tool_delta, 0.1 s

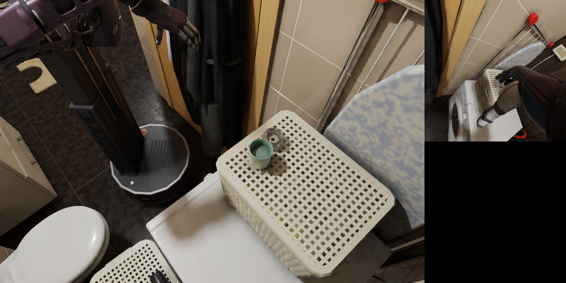R -110 485 587, 1 100 1, 100 -1 -8, 81, tips 13 -10 103, 18 89 104, 3 90 105, -11 90 102, -24 88 86. Camera 1011, -4 86 51, 100 4 0

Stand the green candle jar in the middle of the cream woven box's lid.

R478513514495506509500
